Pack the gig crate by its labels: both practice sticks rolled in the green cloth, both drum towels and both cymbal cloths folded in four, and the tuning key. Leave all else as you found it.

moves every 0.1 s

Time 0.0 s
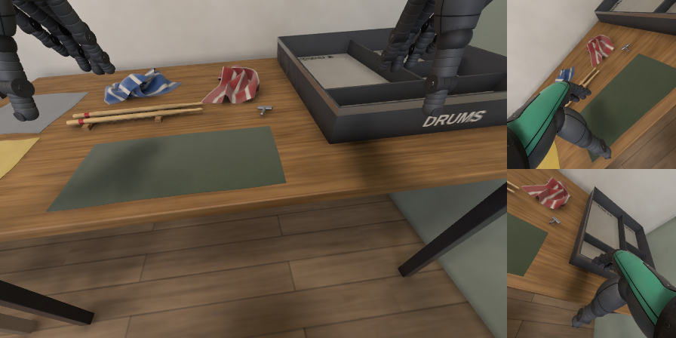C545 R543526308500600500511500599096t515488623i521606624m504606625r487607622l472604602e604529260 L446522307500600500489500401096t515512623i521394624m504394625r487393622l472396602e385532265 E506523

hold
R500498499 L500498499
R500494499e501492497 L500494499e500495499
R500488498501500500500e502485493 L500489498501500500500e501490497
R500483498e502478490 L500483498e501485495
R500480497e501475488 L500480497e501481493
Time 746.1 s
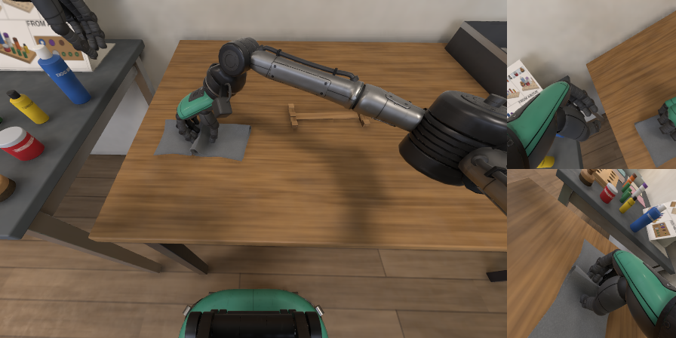C556 R467594334499600500400499508027t515525624i521566625m504568624r487564622l472566610e564549293 L425547348517598506499507400014t515468624i521439625m504438625r488438622l472436610e375519248 E500543

Rt501510498i500495499m500496500r500497499l501497499
Ri500496499
Rt500504499i500496499m500497500r500497500l500498500
Rt500502500l500498500
R501502500500500500500t500500501i500498500r500498500l500497500
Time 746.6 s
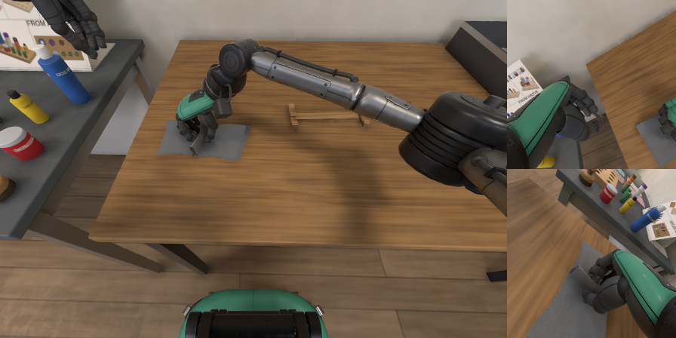C556 R467594334499600500400499508016t516532622i521561624m504563624r487560622l472562609e564549292 L425547348517598506499507400014t515468624i521439625m504438625r488438622l472436610e375519248 E500543

Rt500498501i500499501
Ri500500501m500499501r500498500l500498500
Rt500497501r500498500l500498500
Rr500497500
Rm500499500
Rt500501500i500498500m500498500l500499500
Rt500506499i500496499m500497499
Rt500507499i500495499r500499500l500499500
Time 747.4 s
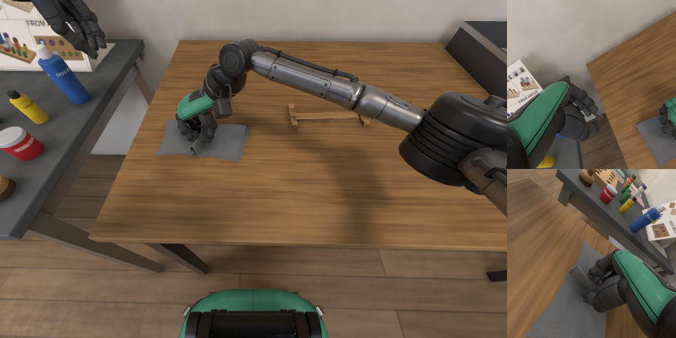C556 R467594334499600501400499508011t516533623i521559624m504560624r487556622l472558609e564549292 L425547348517598506499507400014t515468624i521439625m504438625r488438622l472436610e375519248 E500543

Ri500495499m500497500l500499500
Rt500505499m500498500r500498500l500498500
Rt500504499i500496499m500497500r500498500l500498500
Ri500496499r500498500l500498500
Rt500503499m500498500r500498500l500498500
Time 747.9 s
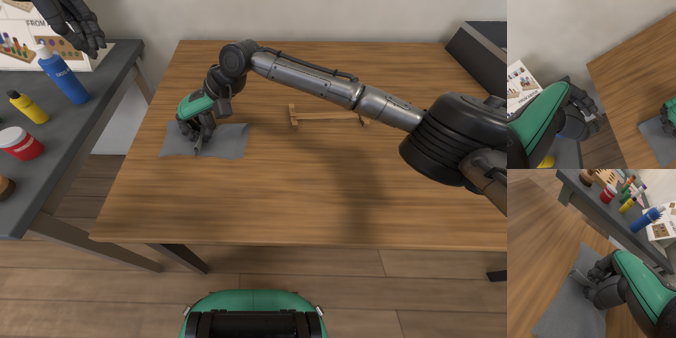C556 R467594334499600501400499508003t516538622i521555624m504557624r487554622l472556609e564549292 L425547348517598506499507400014t515468624i521439625m504438625r488438622l472436610e375519248 E500543

hold
Ri500497500m500498500
Rt500503500r500499500l500499500
Ri500496499
Rt501505499m500498500r500498500l500498500
Ri499495499r500498500
Rt500505499r500498500
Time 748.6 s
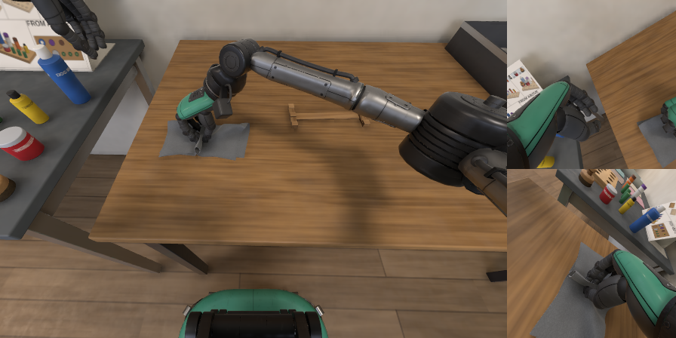C556 R467594334498600501400498508001t515538623i521554625m504555625r487551622l472553609e564549292 L425547348517598506499507400014t515468624i521439625m504438625r488438622l472436610e375519248 E500543

Rt500506498m500498499l500499500
R502503500i500495498m500497499r500498500l500499500
Rt501507498l500499500
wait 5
R501502500t501512496i499492498m501496499
R500501500t502517494i499489496m501495498
Rt502517493l500499500
R501500500t502518493i500489496m500495498r500499500l500498500
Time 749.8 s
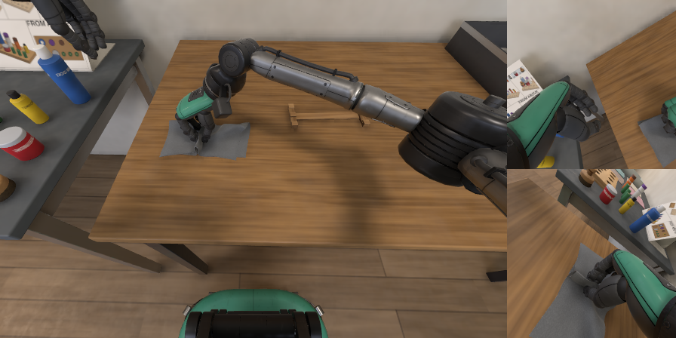C556 R467594334499600500400499508000t515539623i520553625m505553625r487549622l472551609e564549292 L425547348517598506499507400014t515468624i521439625m504438625r488438622l472436610e375519248 E500543

hold
Ri499488496m500495498r500499500
R501500500m500494498r500498500
Rt502519493i498488495
Ri499487495
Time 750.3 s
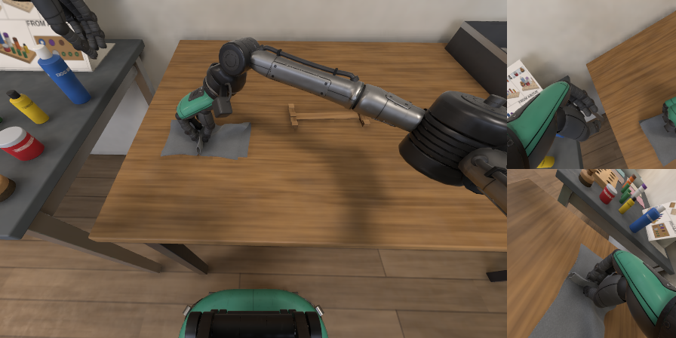C556 R467594334499600500400499508000t516539624i522553626m504552625r487547622l472549609e564549292 L425547348517598506499507400014t515468624i521439625m504438625r488438622l472436610e375519248 E500543

Rm500494497
Rt502520492
R500500500
R500496500m501494497
R500491499
R500487499
R501485500e501490503
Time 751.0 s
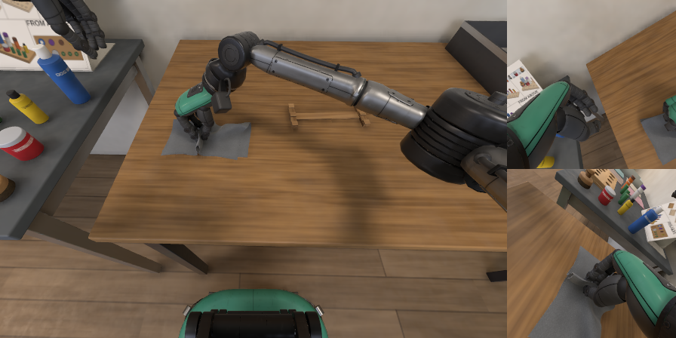C556 R467592334499600500400499508000t516539624i522553626m504551625r487547622l472549609e564548293 L425547348517598506499507400014t515468624i521439625m504438625r488438622l472436610e375519248 E500543

R501484500
R500483500
R500481500
R500480500
R501479500
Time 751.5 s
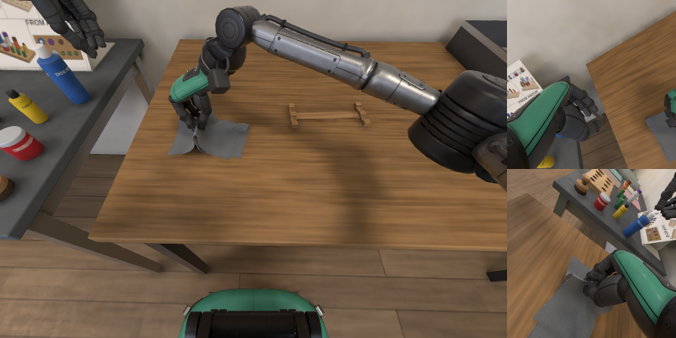C556 R468582334499600500400499508000t516539624i522553626m504551625r487547622l472549609e565543294 L425547348517598506499507400014t515468624i521439625m504438625r488438622l472436610e375519248 E500543

R500479500
R500479500
R500478500
R500477500
R501477499500500499500
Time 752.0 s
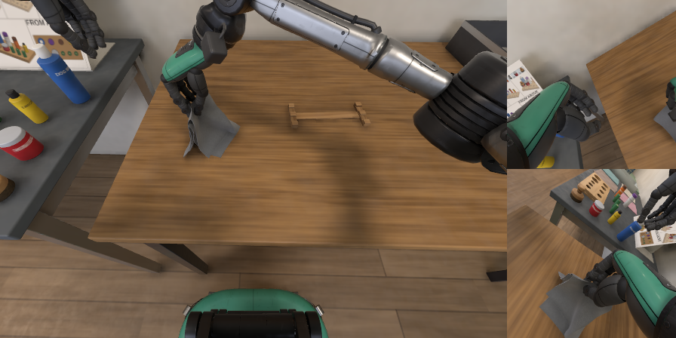C556 R468571334499600500400499508000t516539624i522553626m504551625r487547622l472549609e564539294 L425547348517598506499507400014t515468624i521439625m504438625r488438622l472436610e375519248 E500543

R502475499
R503474499e500484501
R504473499
R505474498
R503482498
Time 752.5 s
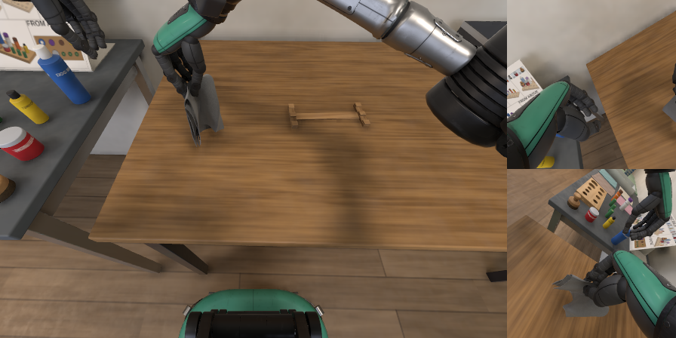C556 R469559334500600501400500508000t516539624i522553626m504551625r487547622l472549609e564532295 L425547348517598506499507400014t515468624i521439625m504438625r488438622l472436610e375519248 E500543

R501492499
hold
hold
hold
Ri497486494
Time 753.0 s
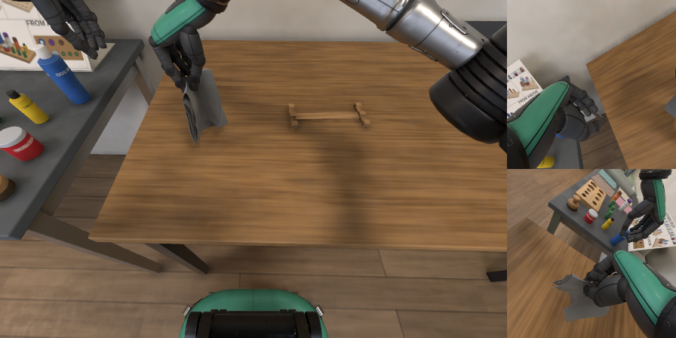C556 R469557333500600500400500508000t516539624i522553626m504551625r487547622l472549609e564531295 L425547348517598506499507400014t515468624i521439625m504438625r488438622l472436610e375519248 E500543

hold
hold
hold
hold
hold
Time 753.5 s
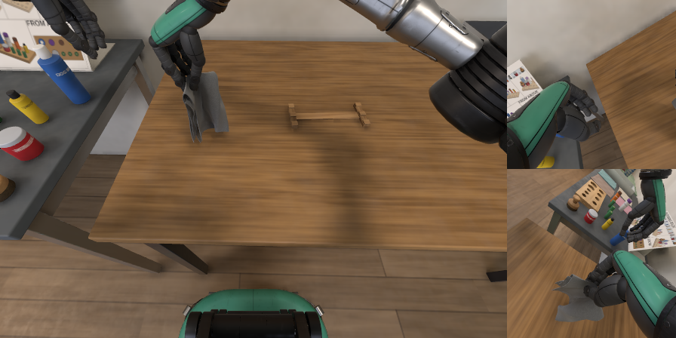C556 R469557333500600500400500508000t515539624i519553626m504551625r487547622l472549609e564531295 L425547348517598506499507400014t515468624i521439625m504438625r488438622l472436610e375519248 E500543

hold
hold
hold
hold
hold
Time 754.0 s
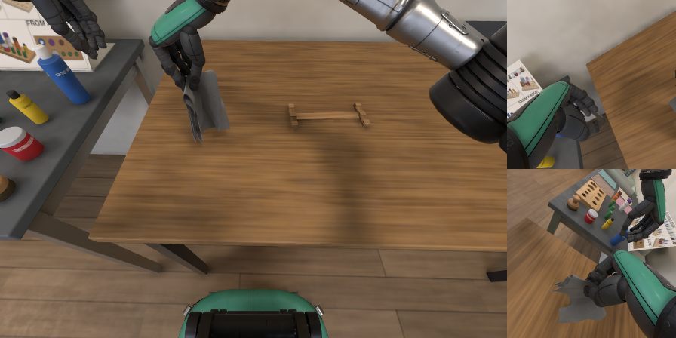C556 R469557333500600500400500508000t515539624i519553626m504551625r487547622l472549609e564531295 L425547348517598506499507400014t515468624i521439625m504438625r488438622l472436610e375519248 E500543

hold
hold
hold
hold
hold
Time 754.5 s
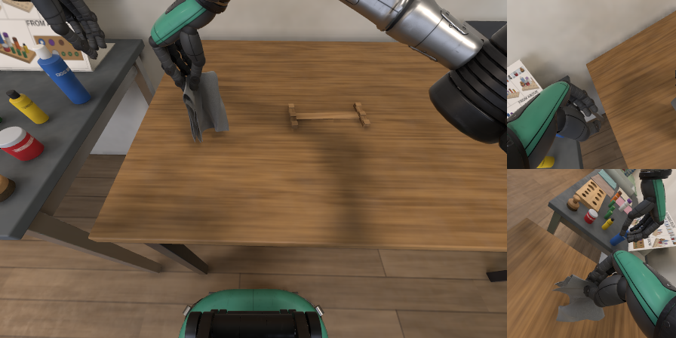C556 R469557333500600500400500508000t515539624i519553626m504551625r487547622l472549609e564531295 L425547348517598506499507400014t515468624i521439625m504438625r488438622l472436610e375519248 E500543

hold
hold
hold
hold
hold
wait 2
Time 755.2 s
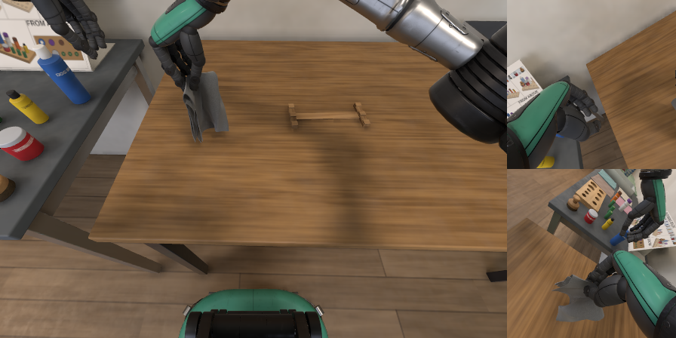C556 R469557333500600500400500508000t515539624i519553626m504551625r487547622l472549609e564531295 L425547348517598506499507400014t515468624i521439625m504438625r488438622l472436610e375519248 E500543

R509494501500506500500
R517489503500512500500
R523486504500515500500
R524487503500515500500
R525487503500516499500
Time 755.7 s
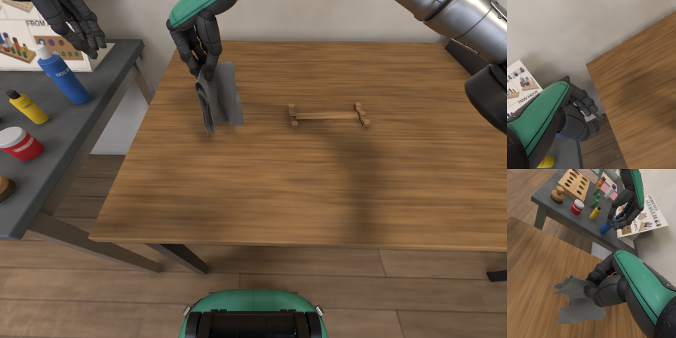C556 R478552335500600501404500529000t515539624i519553626m504551625r487547622l472549609e572529293 L425547348517598506499507400014t515468624i521439625m504438625r488438622l472436610e375519248 E500543

R526488504500516499500e523490493
R527489503499515500500e523490492
R528489504500515500500
R529489504500515500500
R530490505500515500500
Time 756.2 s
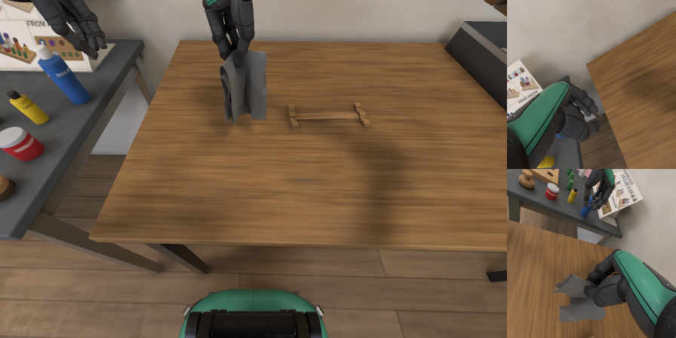C556 R492547337500600500415500553000t515539624i519553626m504551625r487547622l472549609e583525289 L425547348517598506499507400014t515468624i521439625m504438625r488438622l472436610e375519248 E500543

R532490506500515500500
R533489507500515499500
R534489507500515499500
R534490507500515500500
R535491508500515500500e519494487
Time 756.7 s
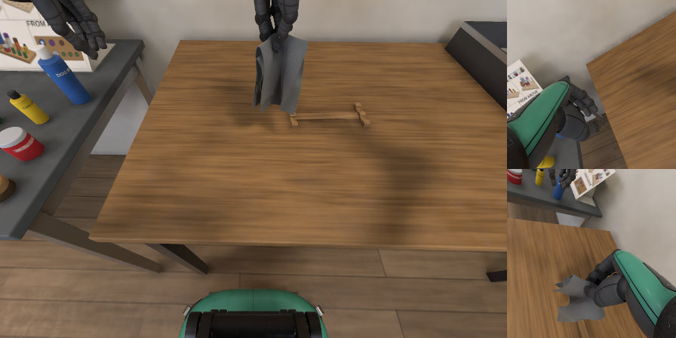C556 R509542340500600501432499574000t514539624i519553626m504551625r487547622l472549609e594524284 L425547348517598506499507400014t515468624i521439625m504438625r488438622l472436610e375519248 E500543

R536491508500514500500e518493487
R536492507499514500500
R536493507499515500500
R537492507500515499500
R539493505500515499500
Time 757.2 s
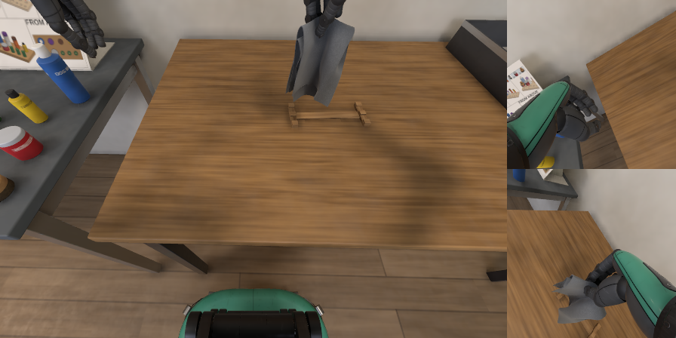C556 R528537344500600500453500588000t514539624i519553626m504551625r487547622l472549609e602521277 L425547348517598506499507400014t515468624i521439625m504438625r488438622l472436610e375519248 E500543

R539494505500515499500
R539495505500515500500
R539495505500515500500e514497485
R539495504500516500500e513496485
R540494503500516499500
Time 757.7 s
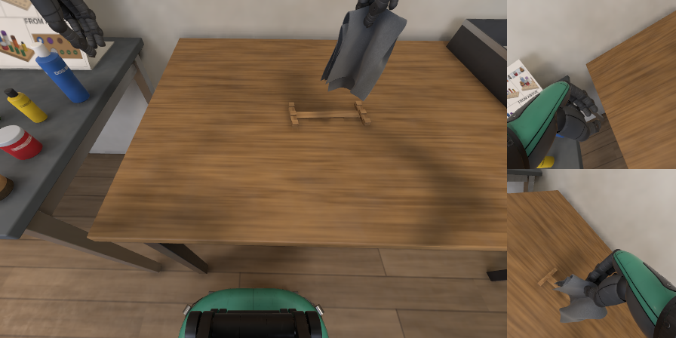C556 R547535346500600500479500598000t514539624i519553626m504551625r487547622l472549609e609520269 L425547348517598506499507400014t515468624i521439625m504438625r488438622l472436610e375519248 E500543

R541495503500516499500
R541496503500516500500
R541497503500516500500
R541498502500516500500
R542498502500516499500
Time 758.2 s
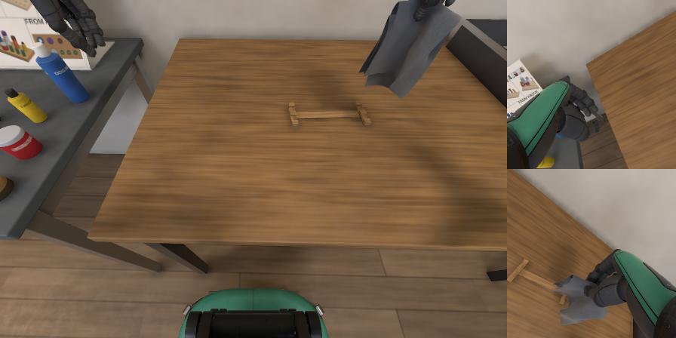C556 R568533347499600500506500600000t514539624i519553626m504551625r487547622l472549609e614521262 L425547348517598506499507400014t515468624i521439625m504438625r488438622l472436610e375519248 E500543

R543499502500516499500e508499487
R540499503500515499500e506498490
R526500502500510500500
hold
hold
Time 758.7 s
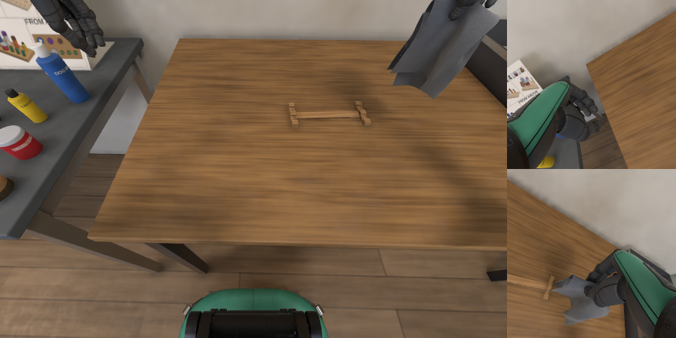C556 R581533348500600500523500597000t514539624i519553626m504551625r487547622l472549609e617521258 L425547348517598506499507400014t515468624i521439625m504438625r488438622l472436610e375519248 E500543

hold
hold
R500499499
hold
hold
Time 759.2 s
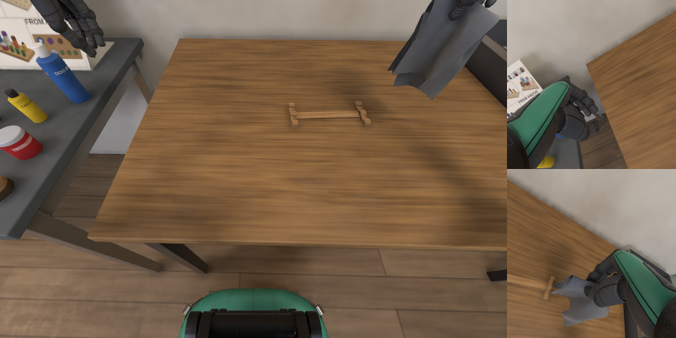C556 R581533348500600500523500597000t514539624i519553626m504551625r487547622l472549609e617521258 L425547348517598506499507400014t515468624i521439625m504438625r488438622l472436610e375519248 E500543

B499497501
B499492501
B498486502
B498482503
B496477505
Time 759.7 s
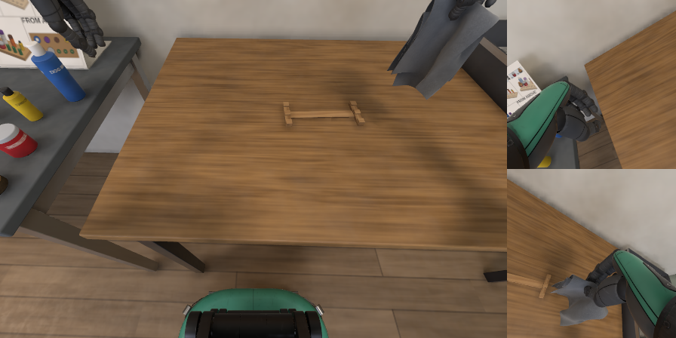C556 R581533348500600500523500597000t514539624i519553626m504551625r487547622l472549609e616521258 L425547348517598506499507400014t515468624i521439625m504438625r488438622l472436610e374519248 E500543

B496473506
B495468506
B495464507
B494460508
B494456509
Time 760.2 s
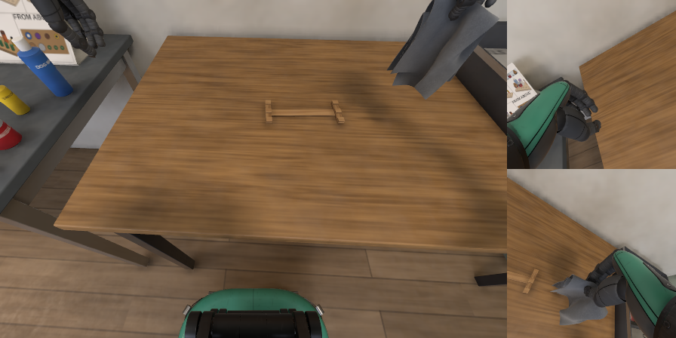C556 R581533348500600500523500597000t514539624i519553626m504551625r487547622l472549609e615521258 L425547348517598506499507400014t515468624i521439625m504438625r488438622l472436610e373519249 E500543

B493452509
B492449510
B492446510
B492443511
B492440511
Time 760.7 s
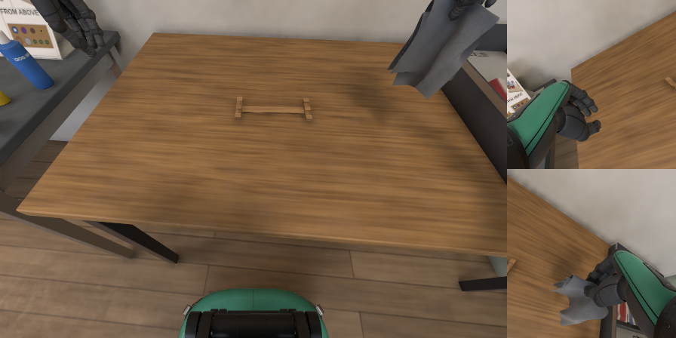C556 R581533348500600500523500597000t514539624i519553626m504551625r487547622l472549609e614521258 L425547348517598506499507400014t515468624i521439625m504438625r488438622l472436610e373519249 E500543

B491437512
B491435512
B490434513
B490433513
B490432514
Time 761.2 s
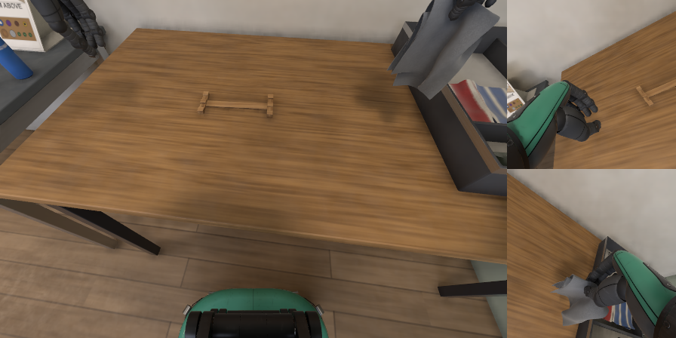C556 R581533348500600500523500597000t514539624i519553626m504551625r487547622l472549609e614521258 L425547348517598506499507400014t515468624i521439625m504438625r488438622l472436610e372519249 E500543

B491431514
B491430513
B490430513
B490431513
B490432513
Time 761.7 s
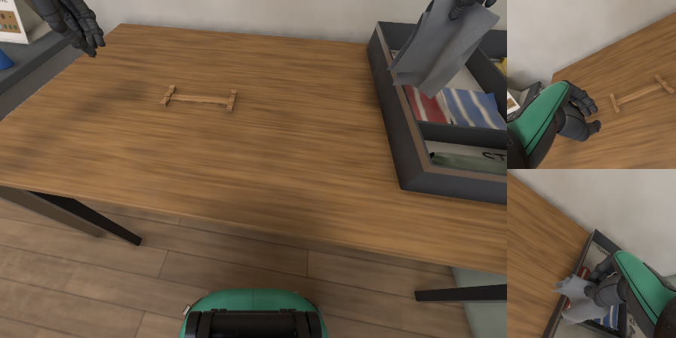C556 R581533348500600500523500597000t514539624i519553626m504551625r487547622l472549609e614521259 L425546348517598506499507400014t515468624i521439625m504438625r488438622l472436610e372519249 E500543

B491433513
B491434513
B491436513
B491438512
B491441511
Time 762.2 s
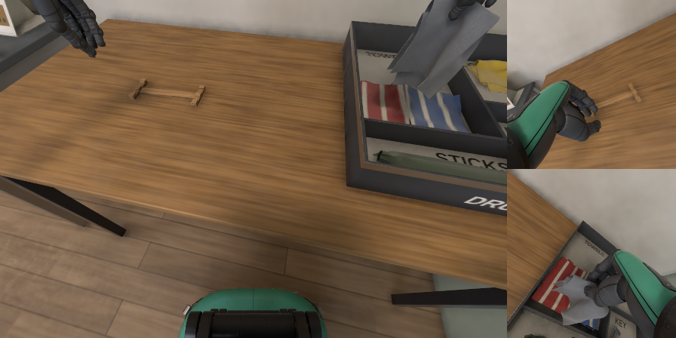C556 R581533348500600500523500597000t514539624i519553626m504551625r487547622l472549609e614521259 L425547348517598506499507400014t515468624i521439625m504438625r488438622l472436610e372519249 E500543

B492443511
B492446511
B493449510
B493453509
B494457508
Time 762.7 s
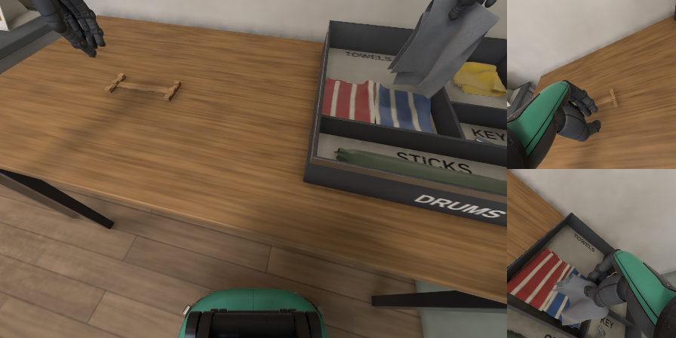C556 R581533348500600500523500597000t514539624i519553626m504551625r487547622l472549609e615521258 L425546348517598506499507400014t515468624i521439625m504438625r488438622l472436610e373519249 E500543

B494461507
B495465506
B495469506
B496473506
B496478505
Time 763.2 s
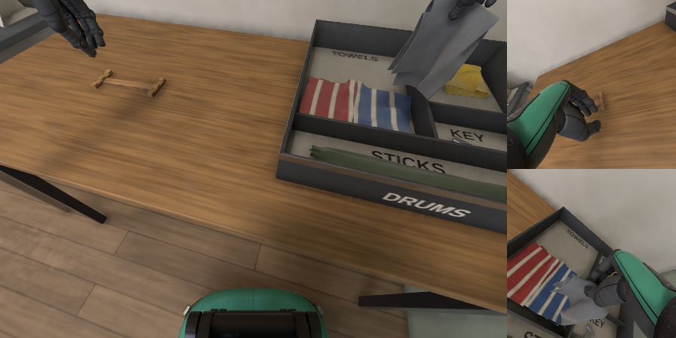C556 R581533348500600500523500597000t514539624i519553626m504551625r487547622l472549609e616521258 L425546348517598506499507400014t515468624i521439625m504438625r488438622l472436610e374519248 E500543

R499499500 B498483503
B498488502
B499492501
hold
hold
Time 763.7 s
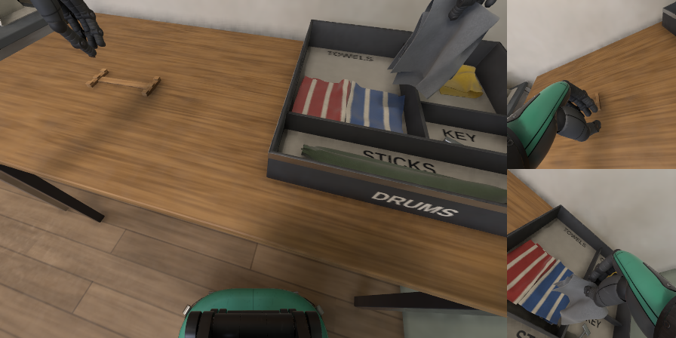C556 R581533348500600500523500597000t514539624i519553626m504551625r487547622l472549609e617521259 L425546348517598506499507400014t515468624i521439625m504438625r488438622l472436610e375519248 E500543

hold
hold
hold
hold
hold
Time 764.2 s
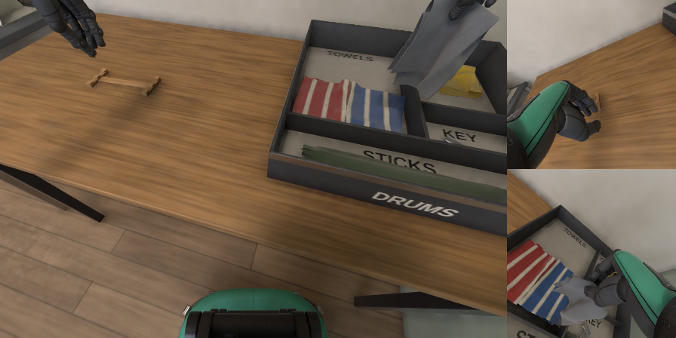C556 R581533348500600500523500597000t514539624i519553626m504551625r487547622l472549609e617521258 L425547348517598506499507400014t515468624i521439625m504438625r488438622l472436610e375519248 E500543

hold
hold
hold
hold
hold
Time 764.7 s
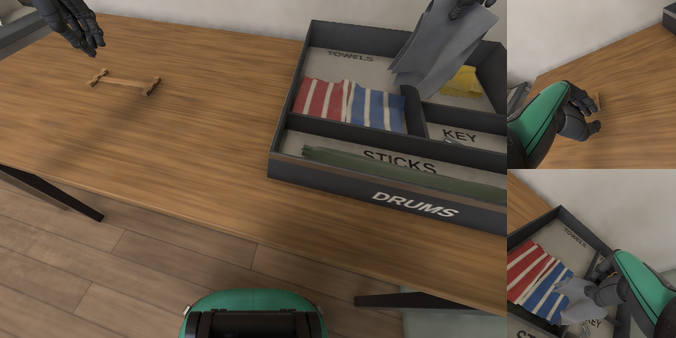C556 R581533348500600500523500597000t514539624i519553626m504551625r487547622l472549609e617521258 L425547348517598506499507400014t515468624i521439625m504438625r488438622l472436610e375519248 E500543

hold
hold
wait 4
R516501495501500500500
R531502489502501499500
R540504485503501499500
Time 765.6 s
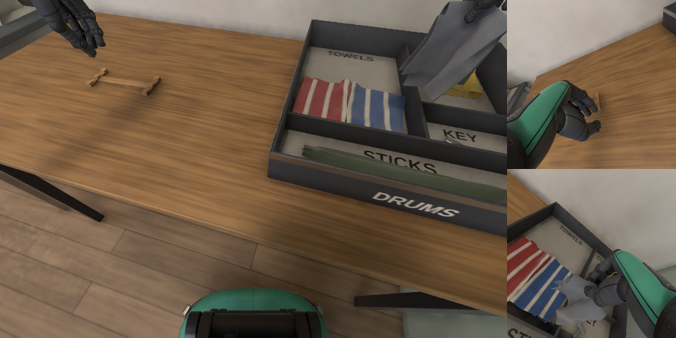C556 R589534345501600502524498597000t514539624i519553626m504551625r487547622l472549609e619522254 L425547348517598506499507400014t515468624i521439625m504438625r488438622l472436610e375519248 E500543

R538505485503501500500
R535506487502501500500
R533507488502502500500
R531509489501502499500
R530510489501502499500
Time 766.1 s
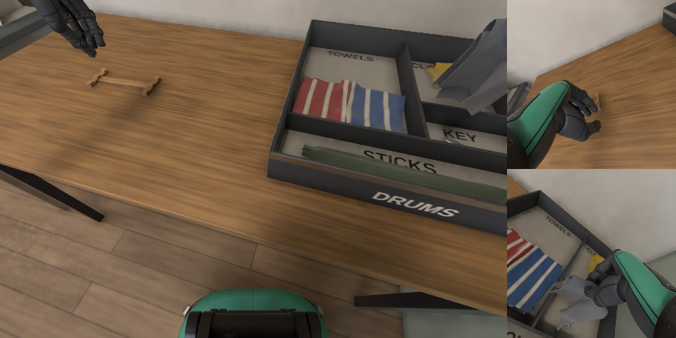C556 R606537339501600505526495596000t514539624i519553626m504551625r487547622l472549609e625525241 L425547348517598506499507400014t515468624i521439625m504438625r488438622l472436610e375519248 E500543

R529512490
R527515491501502500500
R521516493501502500500
R514517495
R508517499500501500500
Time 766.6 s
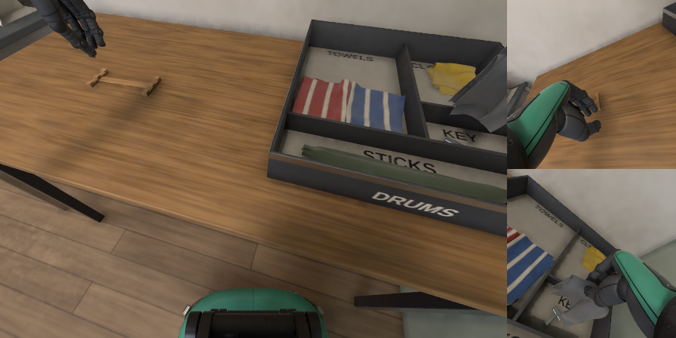C556 R617545336502600506528493596000t514539624i519553626m504551625r487547622l472549609e627527231 L425547348517598506499507400014t515468624i521439625m504438625r488438622l472436610e375519248 E500543

R504517503499501500500
R502517507498500501500
R502517509497500501500
R503516511
R504514513498500500500
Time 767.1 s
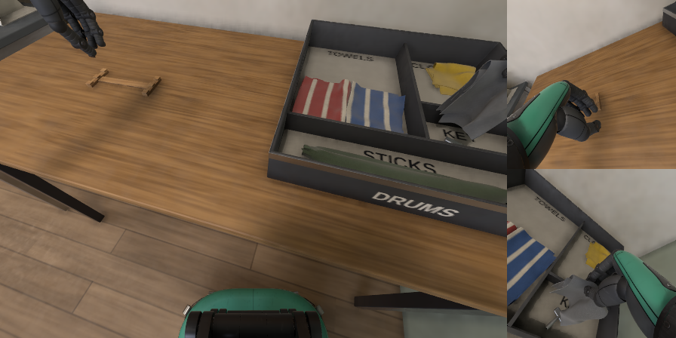C556 R618554340501600503529497596000t514539624i519553626m504551625r487547622l472549609e626528233 L425547348517598506499507400014t515468624i521439625m504438625r488438622l472436610e375519248 E500543

R504512515
R504511516498500500500
R504511517
R505511517499500501500
R505510517499500501500
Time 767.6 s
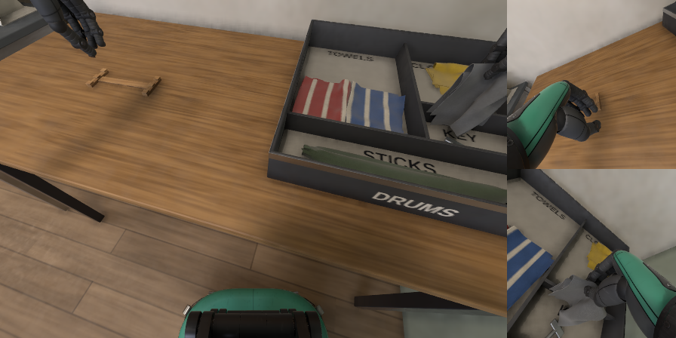C556 R620560348500600500529500596000t514539624i519553626m504551625r487547622l472549609e625529241 L425547348517598506499507400014t515468624i521439625m504438625r488438622l472436610e375519248 E500543

R505510517499500500500e495498517
R505510518499500500500
R506509519499500500500
R506510518498500500500
R506509517
